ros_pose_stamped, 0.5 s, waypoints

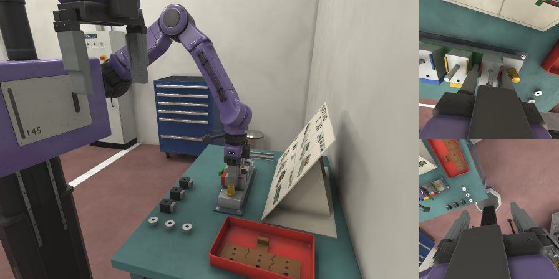R 478 -105 424, 0 0 -100, 0 -100 0, 94. L 503 298 68, 0 0 -100, 18 -98 0, 47. Base. Camera 773 -366 468, -44 82 -35, 88 47 -2
right_pose: {position: {x: 0.4783, y: -0.1050, z: 0.4244}, orientation: {x: 1.000, y: -0.001, z: 0.000, w: 0.000}}
right_gripper: {position: 0.0940}
left_pose: {position: {x: 0.5033, y: 0.2981, z: 0.0682}, orientation: {x: 0.996, y: 0.092, z: 0.001, w: 0.001}}
left_gripper: {position: 0.0467}
base: {forward: 0.0000, left: 0.0000, turn_left: 0.000}

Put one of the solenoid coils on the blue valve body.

right_pose: {position: {x: 0.4782, y: -0.1052, z: 0.4244}, orientation: {x: 1.000, y: -0.001, z: 0.001, w: 0.000}}
left_pose: {position: {x: 0.4984, y: 0.2963, z: 0.1366}, orientation: {x: 0.996, y: 0.092, z: 0.001, w: 0.000}}
base: {forward: 0.0002, left: 0.0000, turn_left: 0.000}
